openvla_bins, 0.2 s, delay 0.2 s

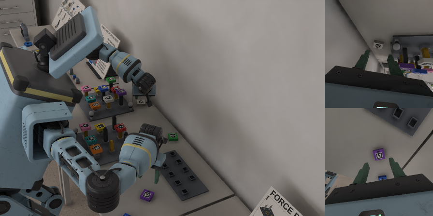R -53 267 1433, -6 83 55, 92 26 -30, 57. L -102 -58 1929, -13 29 95, -99 1 -14, 52. Base. Camera 1114, 6 -83 -55

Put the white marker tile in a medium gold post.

128 128 128 128 128 128 133 127 130 135 128 128 128 120 128 128 128
